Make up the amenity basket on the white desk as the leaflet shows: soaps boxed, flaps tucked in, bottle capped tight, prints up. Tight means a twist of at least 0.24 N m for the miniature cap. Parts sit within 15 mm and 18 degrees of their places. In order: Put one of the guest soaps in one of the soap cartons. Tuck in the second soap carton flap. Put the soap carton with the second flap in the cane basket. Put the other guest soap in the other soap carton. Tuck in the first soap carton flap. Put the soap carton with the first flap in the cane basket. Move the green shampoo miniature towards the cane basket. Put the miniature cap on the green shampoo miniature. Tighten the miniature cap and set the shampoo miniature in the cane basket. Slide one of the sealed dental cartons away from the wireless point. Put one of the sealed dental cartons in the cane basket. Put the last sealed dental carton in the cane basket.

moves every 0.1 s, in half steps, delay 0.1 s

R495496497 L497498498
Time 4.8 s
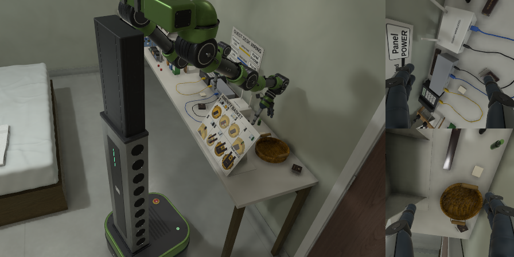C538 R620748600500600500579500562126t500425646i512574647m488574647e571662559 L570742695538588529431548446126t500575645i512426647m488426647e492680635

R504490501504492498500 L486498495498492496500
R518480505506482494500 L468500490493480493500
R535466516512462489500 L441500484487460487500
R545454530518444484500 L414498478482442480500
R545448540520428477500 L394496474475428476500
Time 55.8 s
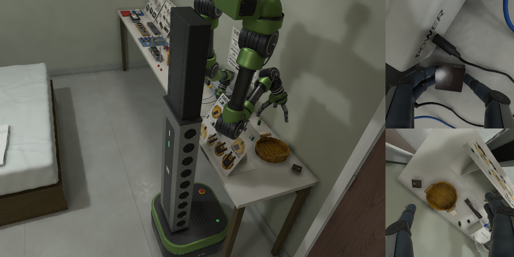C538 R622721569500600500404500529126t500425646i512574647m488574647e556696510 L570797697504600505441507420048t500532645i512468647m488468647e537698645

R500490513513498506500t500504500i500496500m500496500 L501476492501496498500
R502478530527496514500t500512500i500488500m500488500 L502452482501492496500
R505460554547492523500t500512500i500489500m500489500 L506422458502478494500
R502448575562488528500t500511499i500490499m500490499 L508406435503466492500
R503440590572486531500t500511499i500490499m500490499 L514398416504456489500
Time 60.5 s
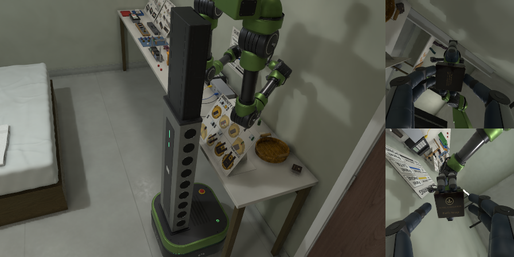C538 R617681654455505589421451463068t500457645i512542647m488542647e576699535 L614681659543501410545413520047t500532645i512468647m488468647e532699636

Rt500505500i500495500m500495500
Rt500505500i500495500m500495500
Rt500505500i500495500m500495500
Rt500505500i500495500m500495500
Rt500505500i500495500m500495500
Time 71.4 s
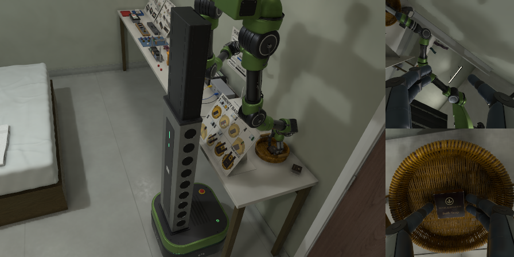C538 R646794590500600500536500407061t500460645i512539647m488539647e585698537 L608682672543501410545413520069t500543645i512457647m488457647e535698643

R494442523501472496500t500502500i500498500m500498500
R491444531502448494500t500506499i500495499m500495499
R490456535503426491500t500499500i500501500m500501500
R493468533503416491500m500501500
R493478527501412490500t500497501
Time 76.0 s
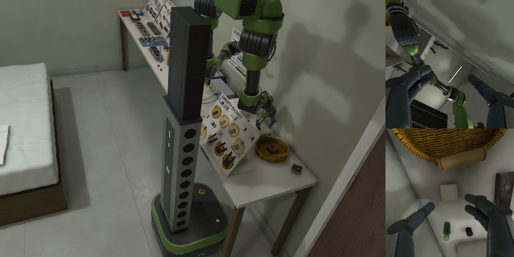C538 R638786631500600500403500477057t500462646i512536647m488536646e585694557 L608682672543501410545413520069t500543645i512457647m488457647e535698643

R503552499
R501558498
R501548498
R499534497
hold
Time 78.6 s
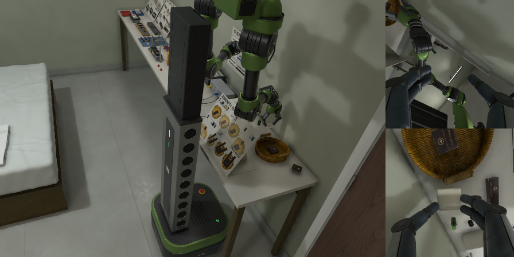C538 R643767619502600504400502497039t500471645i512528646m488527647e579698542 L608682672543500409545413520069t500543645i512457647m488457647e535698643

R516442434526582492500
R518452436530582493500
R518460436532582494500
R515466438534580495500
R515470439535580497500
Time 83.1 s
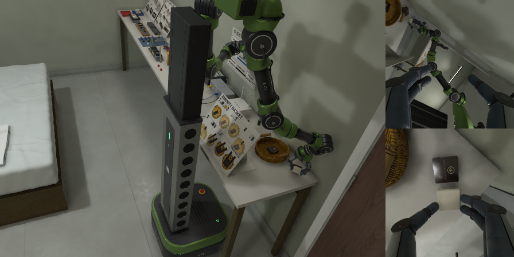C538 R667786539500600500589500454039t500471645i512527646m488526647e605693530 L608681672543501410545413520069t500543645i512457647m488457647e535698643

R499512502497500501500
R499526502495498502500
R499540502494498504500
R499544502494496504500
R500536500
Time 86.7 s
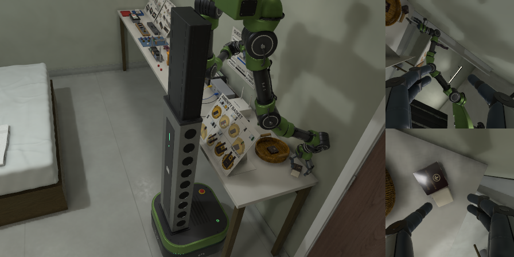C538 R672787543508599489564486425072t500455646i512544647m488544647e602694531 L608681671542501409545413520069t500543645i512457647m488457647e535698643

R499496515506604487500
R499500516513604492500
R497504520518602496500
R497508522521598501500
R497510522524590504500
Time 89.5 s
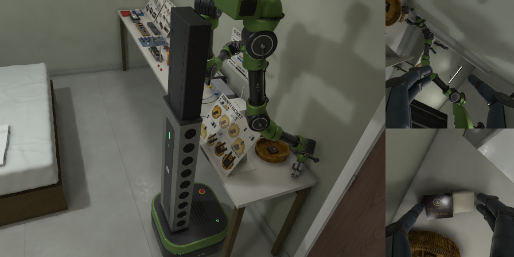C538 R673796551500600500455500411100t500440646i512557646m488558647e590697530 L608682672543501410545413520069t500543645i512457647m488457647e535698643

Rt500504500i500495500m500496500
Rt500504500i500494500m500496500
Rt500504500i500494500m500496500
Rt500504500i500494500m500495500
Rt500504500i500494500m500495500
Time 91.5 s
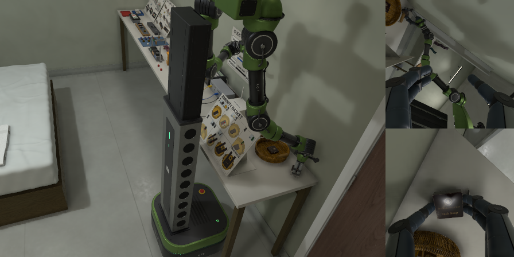C538 R673796551500600500455500411050t500464646i512530647m488531647e590697530 L608682672543501410545413520069t500543645i512457647m488457647e535698643

Rt500506499i500497499m500498499
Rt500510498i500493499m500495499
Rt500513497i500490498m500492498
Rt500511498m500491498
Ri500490498m500491498
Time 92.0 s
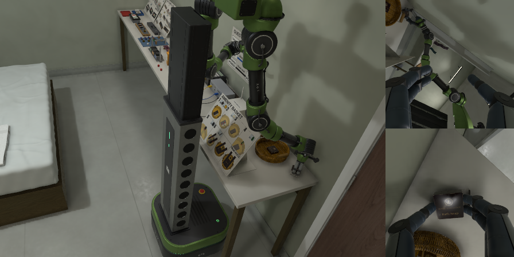C538 R673796551500600500455500411047t500467645i512530646m488530646e590697530 L608682672543501410545413520069t500543645i512457647m488457647e535698643

hold
Rt500508499i500492499m500493499
Rt500503500i500497500m500497500
Rt500499500i500501500m500501500
Rt500498500i500503500m500502500
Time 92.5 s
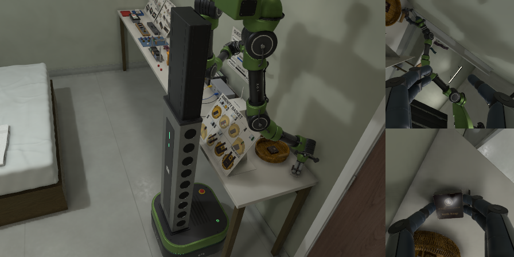C538 R673796551500600500455500411048t500465645i512530647m488530647e590697530 L608682672543501410545413520069t500543645i512457647m488457647e535698643

Rt500497500i500504500m500504500
Rt500497500i500504500m500504500
Rt500490500i500512500m500512500
Rt500490500i500513500m500513500
hold
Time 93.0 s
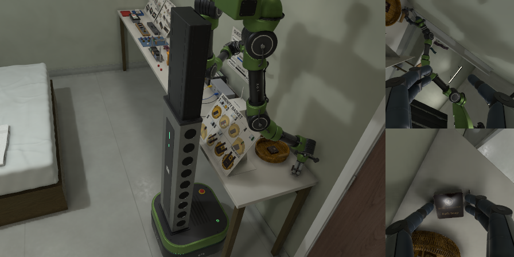C538 R673796551500600500455500411065t500458645i512539647m488539647e590697530 L608682672543501410545413520069t500543645i512457647m488457647e535698643

hold
hold
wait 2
R494500492501500498500
R490502486503500499500
R490504486
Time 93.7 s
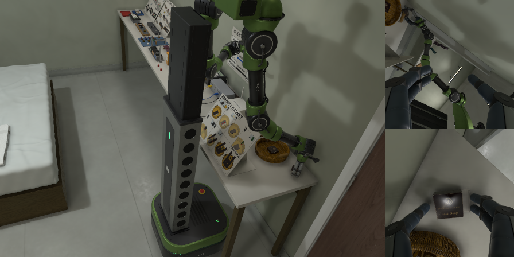C538 R672796550500600500455501411076t500453645i512546647m488546647e589697530 L608682672543501410545413520069t500543645i512457647m488457647e535698643

R492506491
R496506494
hold
hold
Rt500505500i500495500m500495500
R498502499501500498500
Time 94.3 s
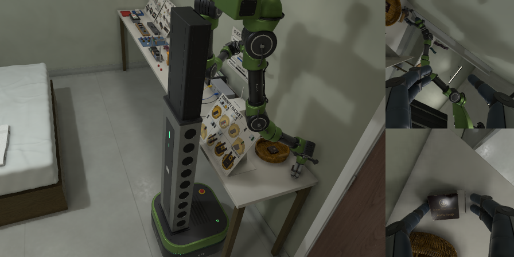C538 R672797549500600501455501411075t500454645i512546646m488546646e589697530 L608682672543501410545413520069t500543645i512457647m488457647e535698643

Rt500505500i500495500m500495500
Rt500505500i500495500m500495500
Rt500505500i500495500m500495500
Rt500505500i500495500m500495500
Rt500505500i500495500m500495500
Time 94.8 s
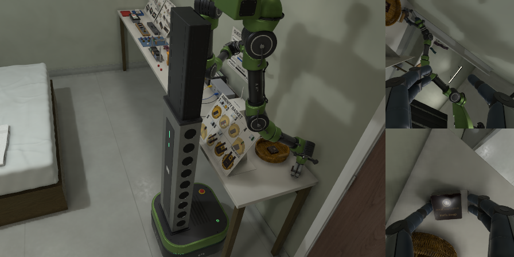C538 R672797549501600501455501411062t500461645i512540646m488541646e589697530 L608682672543501409545413520069t500543645i512457647m488457647e535698643

Rt500500501i500495500m500495500
R498498499t500499500m500495500
R498494499i500495500m500495500
R498490499i500495500m500495500
R498486499i500500501m500495500
R498486499i500501500m500495500
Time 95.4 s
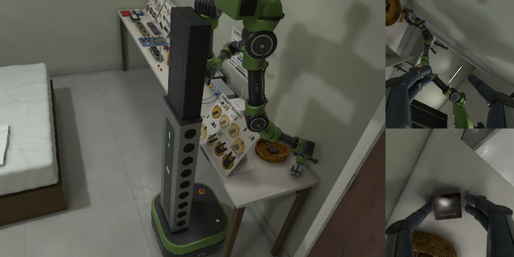C538 R672796549501600501455501411058t500460645i512535647m488535646e588698530 L608682672543501410545413520069t500543645i512457647m488457647e535698643

Rt500503500i500499500m500499500
Rt500504500i500497500m500499500
Ri500496500m500499500
Rt500504500m500498500
Ri500497500m500497500
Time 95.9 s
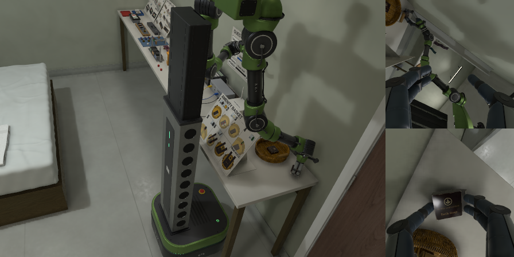C538 R672795549501600501455502411054t500463646i512534647m488534646e587698530 L608682672543501410545413520069t500543645i512457647m488457647e535698643

hold
Rt500502500i500498500m500498500
Rt500499500i500500499m500500499
Rt500498500i500502500m500502500
R499500497t500497500i500503500m500503500
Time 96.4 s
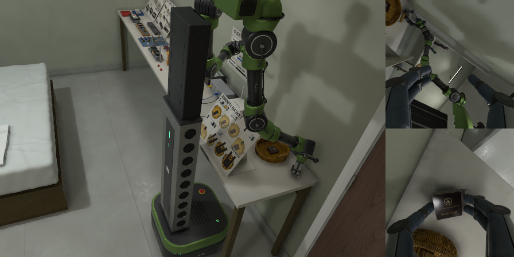C538 R672795549501600501455501411055t500462646i512534646m488534646e587698530 L608682672543501410545413520069t500543645i512457647m488457647e535698643

Rt500496500i500505500m500505500
Rt500493500i500508500m500508500
Rt500492500i500510500m500510500
hold
hold
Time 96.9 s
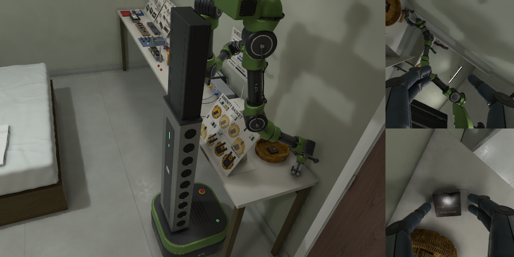C538 R672795549501600501455502411074t500453646i512545647m488545646e587698530 L608681672543501410545413520069t500543645i512457647m488457647e535698643

hold
R499502497
R498508495
R496512492
R496512494
R497510497
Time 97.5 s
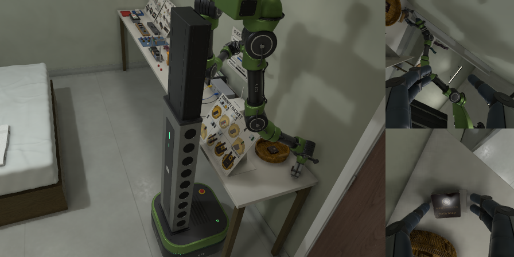C538 R671797548501600501455502411077t500452646i512546647m488546646e588698529 L608682672543501410545413520069t500543645i512457647m488457647e535698643

hold
hold
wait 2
Rt500504500i500495500m500495500
hold
Rt500504500i500495500m500495500
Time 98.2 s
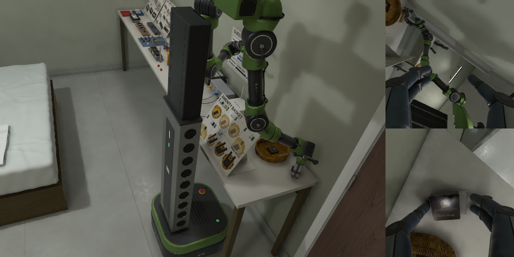C538 R671797548501600501455501411072t500455646i512545646m488544646e589698529 L608682672543501409545413520069t500543645i512457647m488457647e535698643

Rt500505499i500495500m500495500
Rt500505499i500495500m500495500
Rt500505500i500495500m500495500
Rt500501500i500495500m500495500
Rt500501500i500499500m500499500
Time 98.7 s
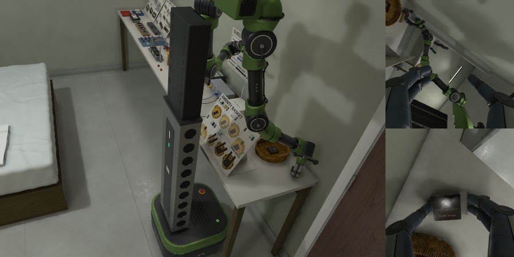C538 R672797548501600501455501411064t500460645i512541646m488541646e589698529 L608682672543501410545413520069t500543645i512457647m488457647e535698643

Rt500504500i500498500m500498500
hold
Rm500497500
Ri500497500
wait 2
R496498499
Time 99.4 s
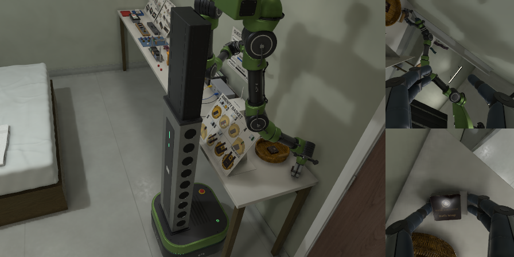C538 R672797548501600501455501411063t500460645i512541646m488541646e589698529 L608682672543501410545413520069t500543645i512457647m488457647e535698643

R496494499
R496488499
R498488499
R498490499
Rt500504500i500497500m500497500
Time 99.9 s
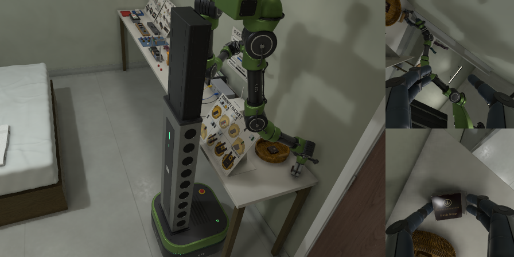C538 R671796548501600501455501411060t500462645i512539646m488539646e588698529 L608682672543501410545413520069t500543645i512457647m488457647e535698643

Ri500497500m500497500
Rt500503500i500497500m500497500
R500504500499500502500t500503499i500497500m500497500
R500510500497500501500t500504499
R500510500t500503500i500497500m500497500
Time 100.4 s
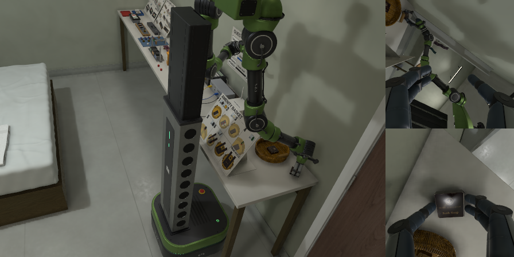C538 R671796548500600501455501411052t500466645i512535646m488535646e588698529 L608682672543501410545413520069t500543645i512457647m488457647e535698643

hold
Rt500502500i500497500m500497500
Rt500503500
hold
Rt500503500i500498500m500498500
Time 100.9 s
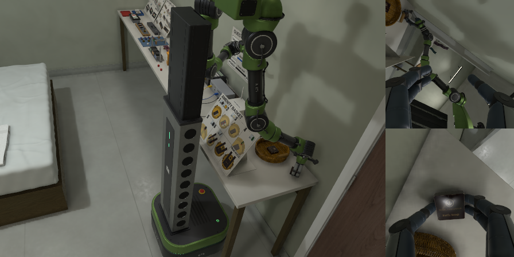C538 R671797548500600500455500411049t500468645i512534646m488533646e589698530 L608681672543501410545413520069t500543645i512457647m488457647e535698643

Rt500506499i500495499m500495499
Rt500509498i500493499m500493499
R498488499t500509498i500492499m500492499 L504508493506498500500
R499470502t500510498i500491499m500491499 L517522487516496501500
R496446511501498498500 L534546476535490502500
R494422523502496494500 L549574468555486500500
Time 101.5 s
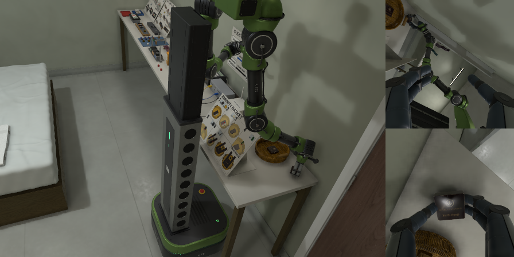C538 R671793548500600500455500411045t500470645i512532647m488532647e586698530 L611685670544508411545412514069t500543645i512457647m488457647e535698643

R490408537505492487500 L557594465571484497500
R488402547507488479500 L554604466582486494500
R486404554510482472500 L548604472585492491500
R486404559512478466500 L541600480588496490500
R485408561512476460500 L536592489589502486500
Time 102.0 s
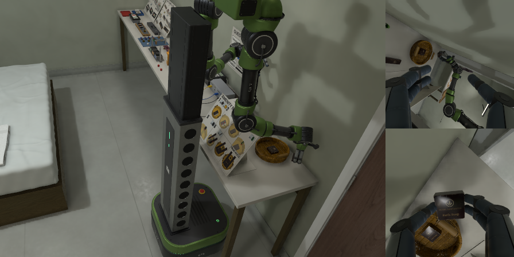C538 R669774558515599506464511407047t500469645i512533647m488533647e571699529 L623707664553551432542415468069t500544645i512457647m488457647e534699639

R484414560512476458500 L529584495590506484500
R486428554511478462500 L525574500588512484500
R488446542509482469500 L520562505586516483500
R493464527505488480500 L517552506584522482500
L514546507582526482500
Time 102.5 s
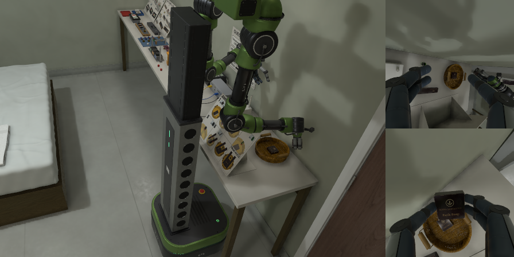C538 R667760569537591516482523404048t500468645i512533647m488533647e560699527 L628723665556577470528448420069t500544645i512457647m488457647e532699635

L514538507582532482500
R500498500501500498500 L511528506580536483500
L509520505578540482500
L505514504577542484500
L504510501575546486500
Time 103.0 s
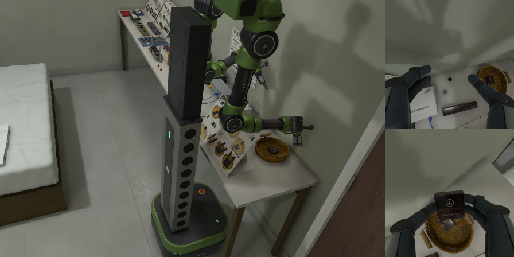C538 R668759569539591516484524404048t500468645i512533647m488533647e559699527 L631730668563578500501500400069t500544645i512457647m488457647e529699632

L503504499574548487500
L500500494571552491500
R498500499 L499498491568554492500
L498494489568558494500
L496494488567560496500
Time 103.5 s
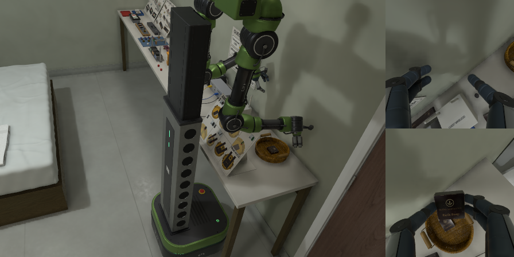C538 R668759569539591516484524404048t500468645i512533647m488533647e559699527 L632730667571569514467550420069t500544645i512457647m488457647e526699630

L493492485566562499500
L489492482563562503500
L486490480561562506500
L481492481561564508500
L477492481559564512500
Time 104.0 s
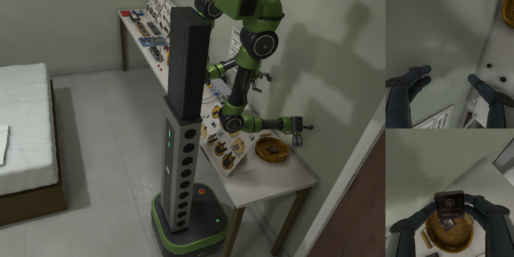C538 R668759569539591516484524404048t500468645i512533647m488533647e559699527 L631729664576564511442574465069t500544645i512457647m488457647e523699628

L474492483558564516500
L469490485557564520500
L464490488558564522500
L458490492557564526500
L453490494555564530500
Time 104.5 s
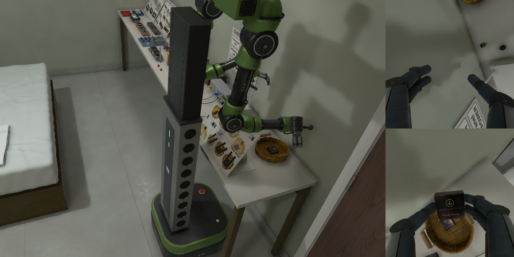C538 R668759569539591516484524404048t500468645i512533647m488533647e559699527 L625727661571571504431567527069t500544645i512457647m488457647e519699628

L448488499554562533500
L444484502555560538500
L442478508554556540500
L439472511551550541500
L443472512544542538500
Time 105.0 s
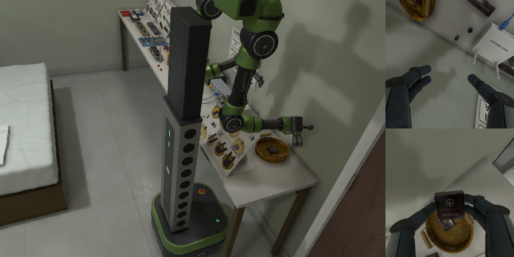C538 R668759569539591516484524404048t500468645i512533647m488533647e559699527 L612724661550586509444525579069t500544645i512457647m488457647e514698628

L454478510534530531500
L471484509523518520500
hold
L493496502
hold
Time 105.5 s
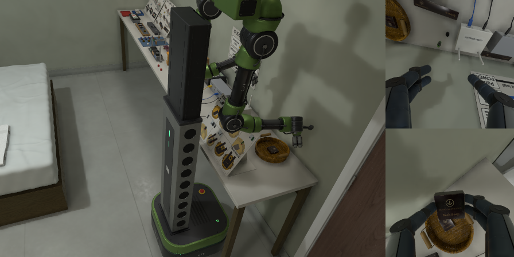C538 R668759569539591516484524404048t500468645i512533647m488533647e559699527 L606721663539591517454503588069t500544645i512457647m488457647e512698629

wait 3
L496500501
hold
L497500501500502500500
hold
hold
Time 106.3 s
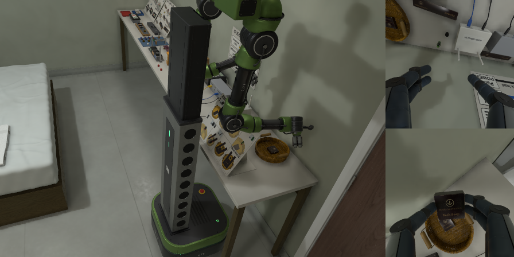C538 R668759569539591516484524404048t500468645i512533647m488533647e559699527 L606721664539591517454503589069t500544645i512457647m488457647e512698629

hold
B499503498
B498511491
B496524481
B493536472
B491547465
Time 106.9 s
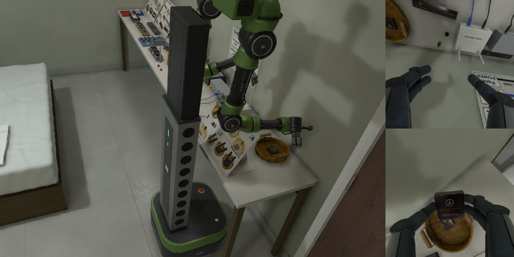C538 R666759569539591516481525405048t500468645i512533647m488533647e556699530 L607721664539591516457503590069t500544645i512457647m488457647e510698633

B491555458
B490560454
B490562452
B490561452
B491558454
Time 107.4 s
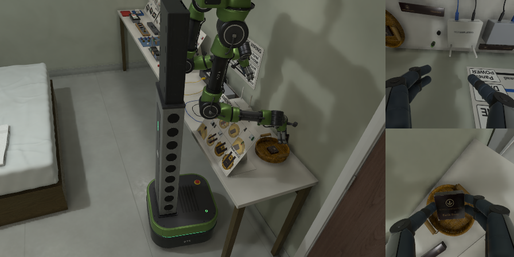C538 R646759575542591508465524409048t500468645i512533647m488533647e530699557 L604721680541591508473504596069t500544645i512457647m488457647e505698667

B491551459
B493543466
B494532475
B496520484
hold
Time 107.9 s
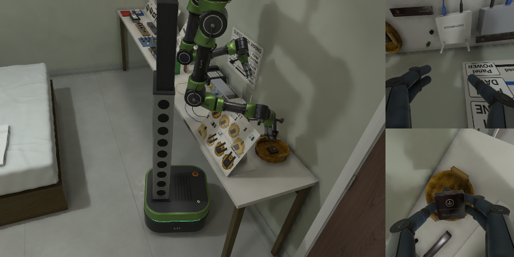C538 R633758581542591503454524414048t500468645i512533647m488533647e517699575 L605721690542591503485504599069t500544645i512457647m488457647e505698687

hold
hold
hold
hold
hold
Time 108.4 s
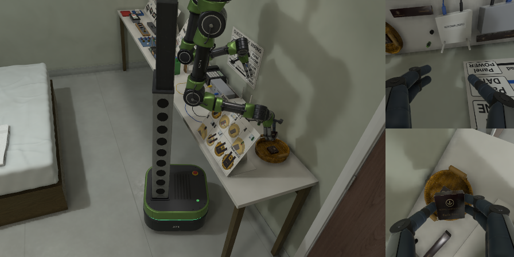C538 R634759580542591503454524415048t500468645i512533647m488533647e517699575 L606721688542591503485503599069t500544645i512457647m488457647e505698687

R496486508496494502500
R498482506494486506500
R500494506486468516500
R498516508480448526500
R498534508476434532500
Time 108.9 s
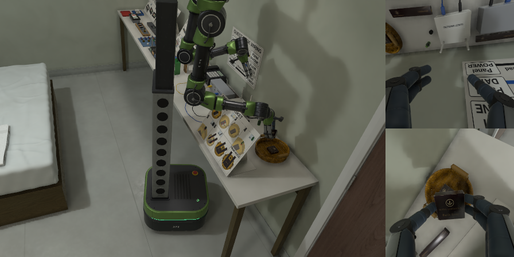C538 R633758582537593502462518409048t500468645i512533647m488533647e522699574 L605721690542591503485504599069t500544645i512457647m488457647e505698687

R496546510476428536500
R496552512480426536500
R496556512484424536500
R496564514490428536500
R496570514494434532500
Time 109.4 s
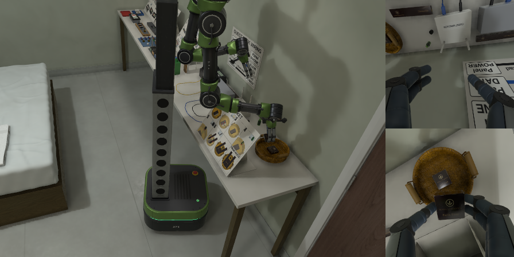C538 R632767583515599501506500400048t500468645i512533647m488533647e540699573 L606721689542591503485503599069t500544645i512457647m488457647e505698687

R496564510496456522500
R496550506498476512500
R496528502
R496512502
hold
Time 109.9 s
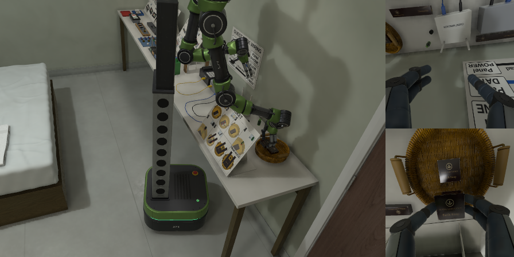C538 R631780585500600500536500407048t500468645i512533647m488533647e556695572 L606721689542591503485503599069t500544645i512457647m488457647e504698687

hold
hold
hold
hold
hold
